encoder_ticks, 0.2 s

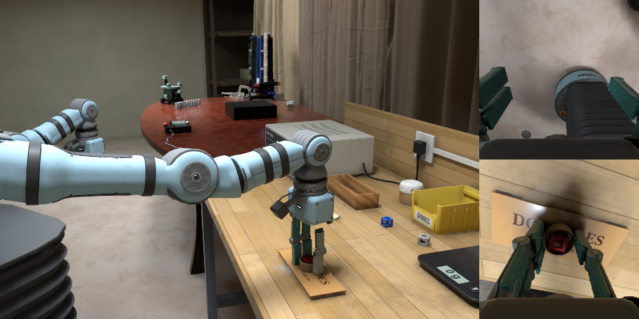R joints 69 35 27 12 -98 -1, 482 -510 789, 2 -1 -100, -50 -87 0, 38. L joints 67 0 45 0 -112 0, 552 212 807, 0 0 -100, 0 -100 0, 120. Torso joints 197. Camera -227 -792 1211, 82 51 -27, 52 -85 -3
2838,2444,2353,2182,928,2034,38,2805,2048,2566,2048,774,2049,120,197

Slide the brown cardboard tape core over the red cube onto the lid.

2834,2443,2358,2184,927,2036,35,2804,2048,2562,2048,777,2049,120,195
